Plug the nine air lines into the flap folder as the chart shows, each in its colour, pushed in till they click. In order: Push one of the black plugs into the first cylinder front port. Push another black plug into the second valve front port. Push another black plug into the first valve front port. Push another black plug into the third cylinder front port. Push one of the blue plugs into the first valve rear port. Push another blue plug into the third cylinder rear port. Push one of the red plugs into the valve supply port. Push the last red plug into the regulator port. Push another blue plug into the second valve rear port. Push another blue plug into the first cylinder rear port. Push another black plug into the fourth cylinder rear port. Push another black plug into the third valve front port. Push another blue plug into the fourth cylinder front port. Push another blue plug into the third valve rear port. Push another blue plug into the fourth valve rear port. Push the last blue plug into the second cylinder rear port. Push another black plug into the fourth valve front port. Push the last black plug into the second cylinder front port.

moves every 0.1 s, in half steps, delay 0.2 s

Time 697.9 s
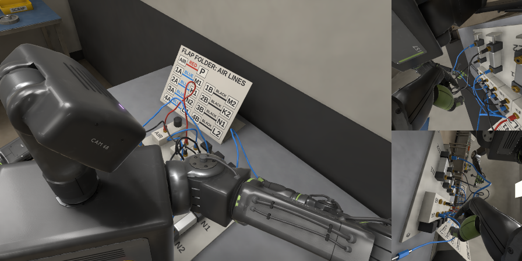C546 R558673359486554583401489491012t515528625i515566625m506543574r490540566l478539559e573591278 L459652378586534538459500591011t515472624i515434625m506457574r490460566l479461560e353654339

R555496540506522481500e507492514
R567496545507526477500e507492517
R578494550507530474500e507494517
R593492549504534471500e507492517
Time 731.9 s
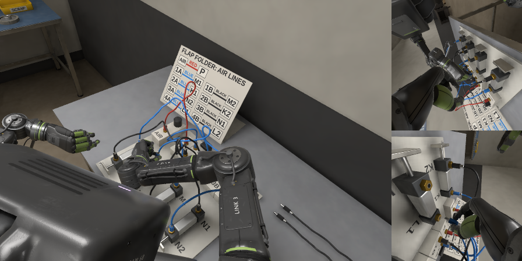C546 R471681394560559554433500575002t515535624i517558625m506545562r490544556l478542551e528622337 L418662394572534560436500577011t515472624i515434625m506457574r490460566l479461560e351640313

hold
hold
hold
hold
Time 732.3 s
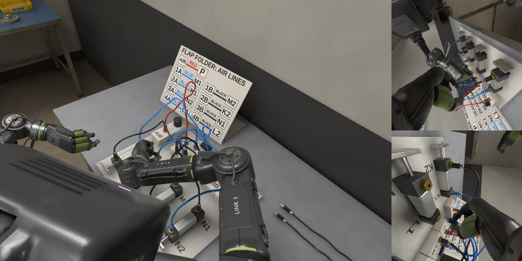C546 R471681394560559554433500575002t516535624i517558625m506545562r490544556l478542551e528622337 L418662394572534560436500577011t515472624i515434625m506457574r490460566l479461560e351640313

hold
hold
hold
hold
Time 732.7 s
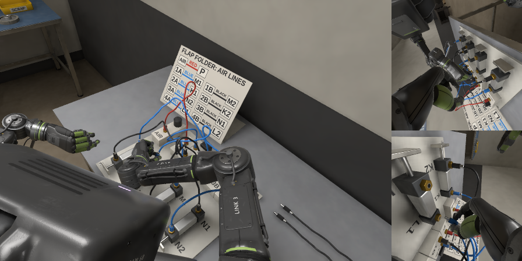C546 R471681394560559554433500575002t516535624i517558625m506545562r490544556l478542551e528622337 L418662394572534560436500577011t515472624i515434625m506457574r490460566l479461560e351640313

hold
hold
hold
hold
